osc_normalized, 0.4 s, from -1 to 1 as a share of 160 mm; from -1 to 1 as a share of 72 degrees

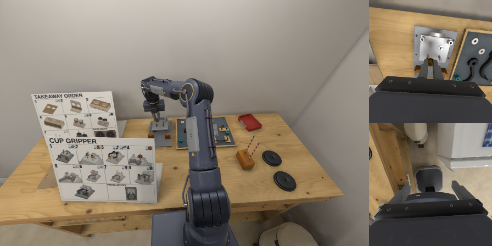R 373 -49 254, 0 0 -100, 0 -100 0, 110. L -120 714 110, 1 0 -100, 100 -3 1, 12. Base. Head 84 45. Camera -21 83 686, 8 70 -71, 99 -11 0

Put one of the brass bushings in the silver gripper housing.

[-0.002, 0.001, 0.001, 0.000, 0.000, 0.000, -1.00, -0.041, 0.012, -0.053, 0.002, 0.003, 0.000, 1.00, 0.000, 0.000, 0.000, 0.000, 0.000]
